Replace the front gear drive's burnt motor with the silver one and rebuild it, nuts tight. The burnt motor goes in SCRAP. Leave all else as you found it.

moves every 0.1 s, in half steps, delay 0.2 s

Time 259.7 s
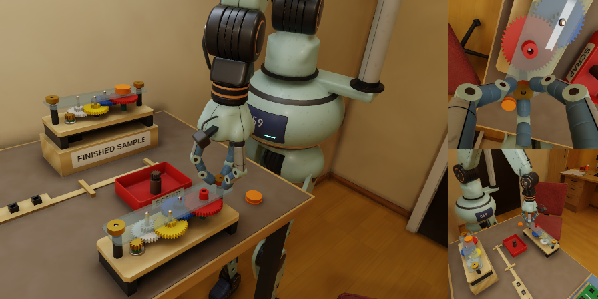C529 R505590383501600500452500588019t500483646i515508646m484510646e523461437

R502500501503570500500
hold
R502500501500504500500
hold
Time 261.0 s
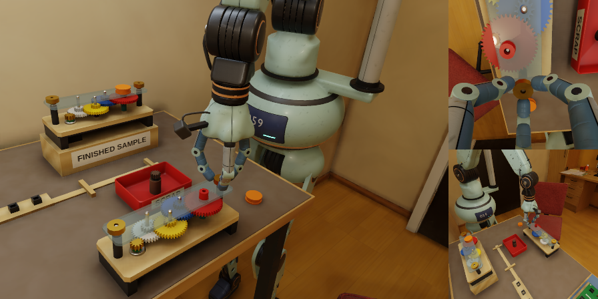C529 R505590384500600500476500597026t500479646i518510646m482511646e524460437

R500500500500384500500
R500500500500384500500i501501500
R500500500498384499500t500499500
R500500500498386499500
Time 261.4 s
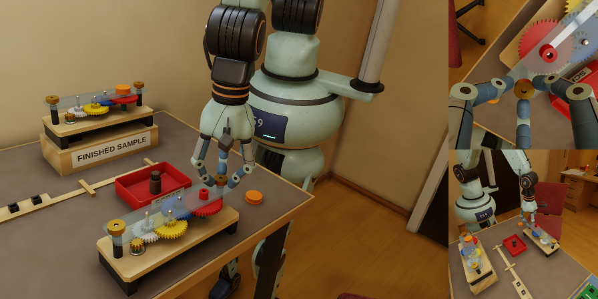C529 R505590384500600500410500544028t500478646i519510646m481512646e524460437

R500500500500384500500
R500500500500384500500t500499500m499500500
R500500500500386500500
R500500500500384500500
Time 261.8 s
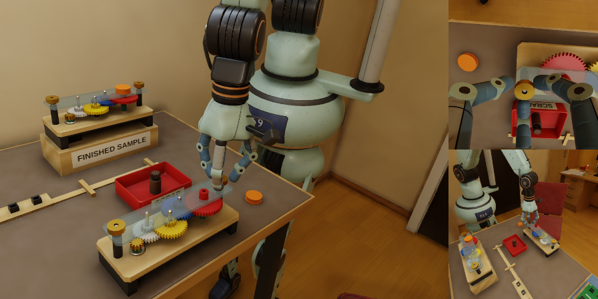C529 R505590384500600500409500459029t500477646i520511646m481512646e524460437

R500500500500384500500
R500500500498384499500
R500500500498386499500
R500500500500384500500
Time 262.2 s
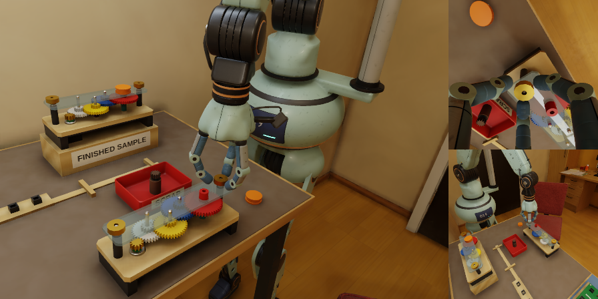C529 R505590384500600500473500404030t500477646i520511646m480512646e524460437

R500502500500384500500
R500502500500382500500
R498500499500384500500
R500500500500386500500
